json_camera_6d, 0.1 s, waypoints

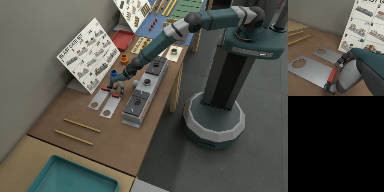R -173 -15 1242, -13 91 39, -94 -24 25, 38, tips 15 11 124, 16 83 125, 6 44 75. Base. Camera 1801, -4 -63 -78
{"arm": {"position": [-0.173, -0.015, 1.242], "rotation": [-0.320, 0.334, -0.886, -0.939, -0.237, 0.250], "gripper": 0.038, "thumb": [0.015, 0.011, 0.124], "index": [0.016, 0.083, 0.125], "middle": [0.006, 0.044, 0.075]}, "base": [0.000, 0.000, 0.000]}

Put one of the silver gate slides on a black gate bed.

{"arm": {"position": [-0.173, -0.006, 1.254], "rotation": [-0.321, 0.333, -0.886, -0.938, -0.242, 0.249], "gripper": 0.038, "thumb": [0.015, 0.010, 0.124], "index": [0.016, 0.083, 0.125], "middle": [0.006, 0.044, 0.075]}, "base": [0.000, 0.000, 0.000]}
